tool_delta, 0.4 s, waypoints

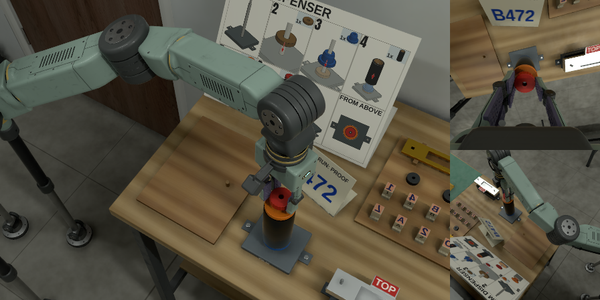R 66 807 439, 0 100 0, 69 0 -72, 38. Camera 1005, -3 83 55, 100 4 0

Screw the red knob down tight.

R500499500500500567491
